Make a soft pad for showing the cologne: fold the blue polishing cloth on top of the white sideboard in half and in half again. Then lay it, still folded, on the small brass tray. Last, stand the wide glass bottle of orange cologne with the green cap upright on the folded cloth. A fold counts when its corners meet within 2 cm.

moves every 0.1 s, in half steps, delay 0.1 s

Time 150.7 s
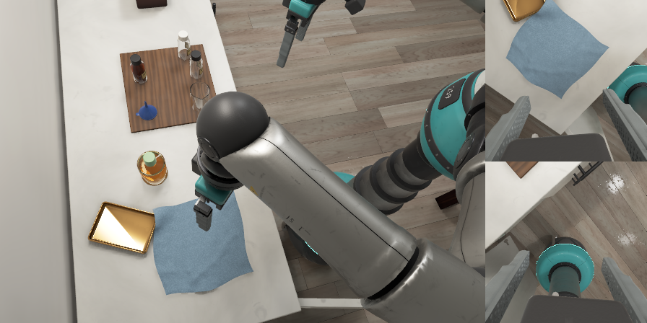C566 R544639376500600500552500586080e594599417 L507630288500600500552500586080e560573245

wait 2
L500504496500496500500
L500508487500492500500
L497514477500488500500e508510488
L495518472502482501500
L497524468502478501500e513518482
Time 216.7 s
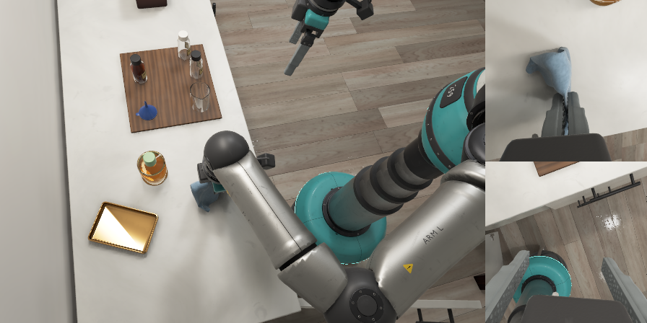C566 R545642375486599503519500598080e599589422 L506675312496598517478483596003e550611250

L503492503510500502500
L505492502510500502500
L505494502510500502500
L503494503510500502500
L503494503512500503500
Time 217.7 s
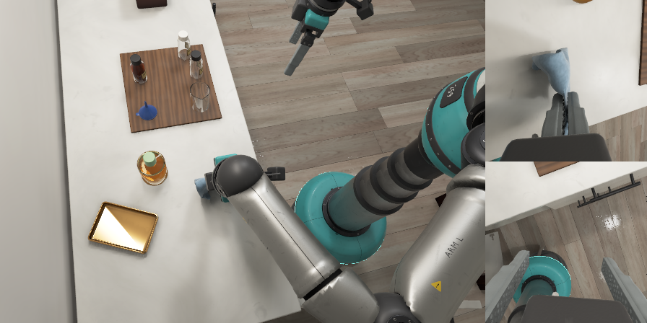C566 R545642375486599503519500598080e599589422 L509672314491593537479462590003e556606242

L508496506514500504500
L506496505514500504500
L506496505514500502500
L508498506514502502500
L509498504514500502500
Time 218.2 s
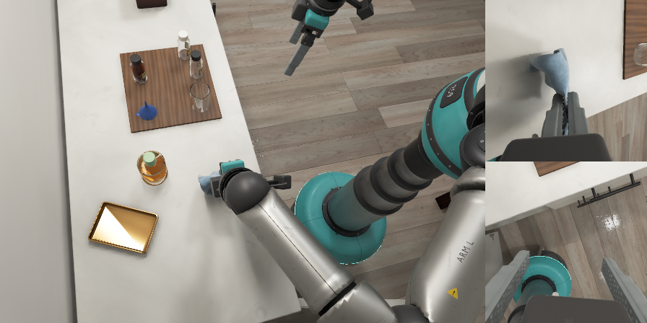C566 R545642375486599503519500598080e599589422 L511671316489587549480450584003e560603238

L507498499514500502500
L507502494514500504500
L502508486514500504500
L497516477514500504500
L492516474512500503500
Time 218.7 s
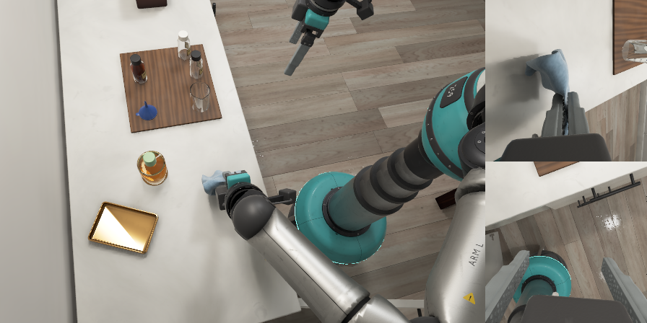C566 R545642375486599503519500598080e599589422 L512672314486579559482439577003e564599235

L491514476508500502500
L491512476506500501500
L489512475505500502500
L490514473504500502500
L491514476504500502500
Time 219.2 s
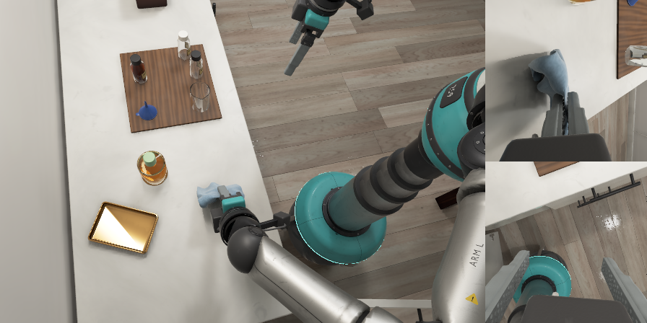C566 R545642375486599503519500598080e599589422 L509676307485575565483434573003e566598234

L493514477
L493514477502500501500
L492516479
L491518481502500501500
L493518481
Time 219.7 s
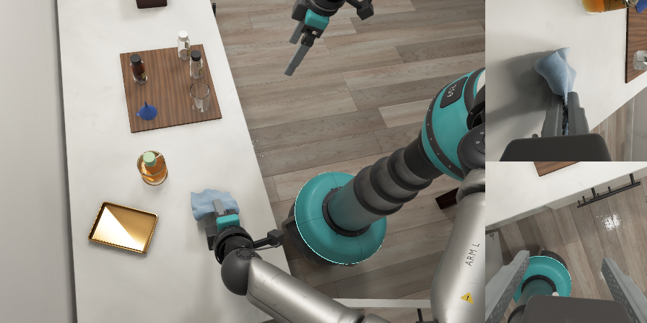C566 R545642375486599503519500598080e599589422 L507680301485573566484432572003e566599234

L493518481
L491516485
L491516485
L491516485
L492516488
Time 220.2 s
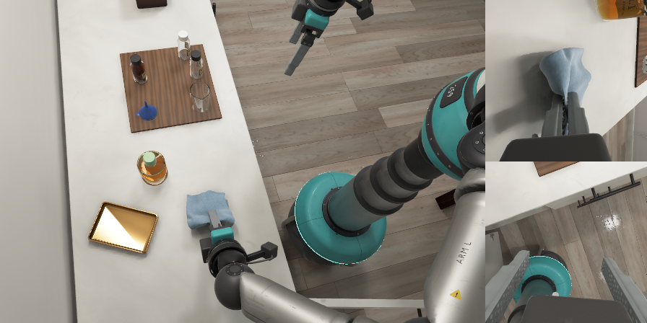C566 R545642375486599503519500598080e599589422 L505685296484573566484432571003e565601235

L492514490
L492510490
L494508489
L496510489
L495508491
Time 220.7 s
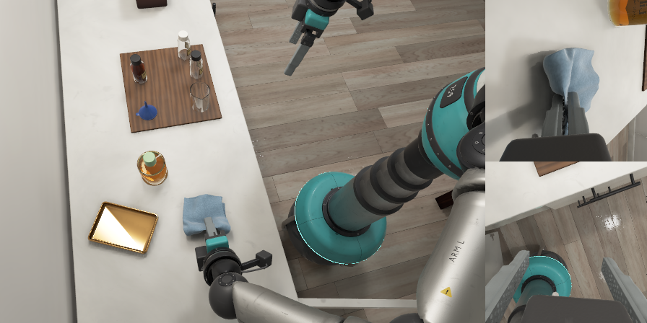C566 R545642375486599503519500598080e599589422 L503688293484573566484432571003e563603236

L494506493
L497504497
hold
hold
hold
L500498500501500498514
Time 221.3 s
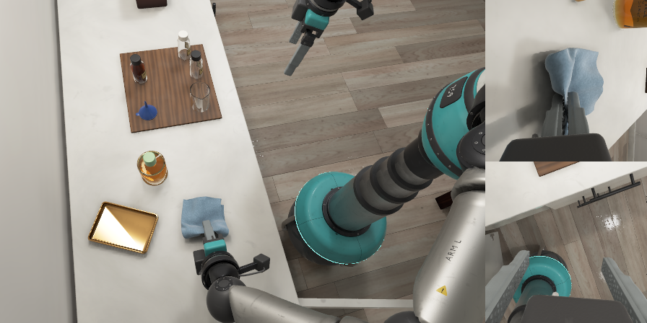C566 R545642375486599503519500598080e599589422 L502689292484573566484432571003e563604236

L500496500501500498524
L500496500500500500500
L500496500
hold
hold
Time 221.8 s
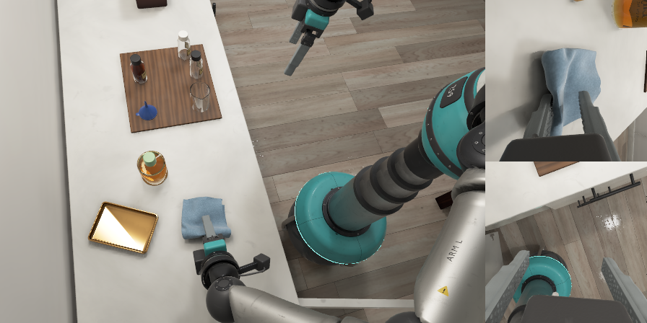C566 R545642375486599503519500598080e599589422 L502688292485573566484432571027e563604236

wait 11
L500502500500500500492
L499504502500500500484
L499504502
L499504502
hold
L500502500500500500489
